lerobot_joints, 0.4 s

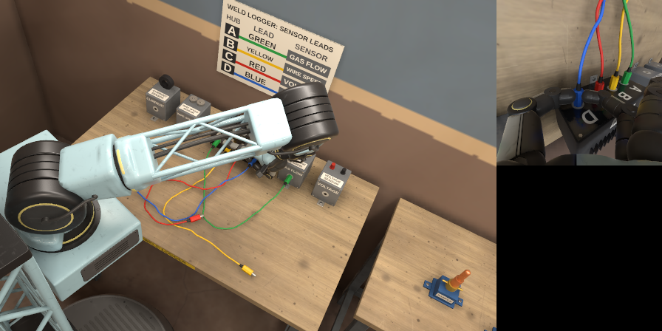R joints 35 72 31 92 3 33 -125, 726 3 44, -1 56 -83, -19 81 55, 8, tips 0 -18 157, 30 123 159, 0 14 159, -30 126 155. Torso joints 717. Base. Camera -102 -538 1227, 53 35 -77, 67 -73 13
{"j1.pos": 35.2, "j2.pos": 71.6, "j3.pos": 31.2, "j4.pos": 92.2, "j5.pos": 3.1, "j6.pos": 33.2, "j7.pos": -124.8, "grip.pos": 5, "thumb_x.pos": 0.0, "thumb_y.pos": -17.8, "thumb_z.pos": 157.2, "index_x.pos": 30.3, "index_y.pos": 122.8, "index_z.pos": 158.7, "middle_x.pos": 0.0, "middle_y.pos": 13.8, "middle_z.pos": 159.3, "ring_x.pos": -30.3, "ring_y.pos": 126.3, "ring_z.pos": 155.0, "t1.pos": 717.3, "forward.pos": 0.0, "left.pos": 0.0, "turn_left.pos": 0.0}

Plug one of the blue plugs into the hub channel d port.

{"j1.pos": 35.4, "j2.pos": 71.4, "j3.pos": 31.3, "j4.pos": 92.4, "j5.pos": 3.0, "j6.pos": 33.2, "j7.pos": -124.8, "grip.pos": 5, "thumb_x.pos": 0.0, "thumb_y.pos": -18.9, "thumb_z.pos": 157.3, "index_x.pos": 30.3, "index_y.pos": 123.8, "index_z.pos": 158.7, "middle_x.pos": 0.0, "middle_y.pos": 14.8, "middle_z.pos": 159.3, "ring_x.pos": -30.3, "ring_y.pos": 126.4, "ring_z.pos": 154.9, "t1.pos": 717.3, "forward.pos": -0.1, "left.pos": 0.0, "turn_left.pos": 0.0}
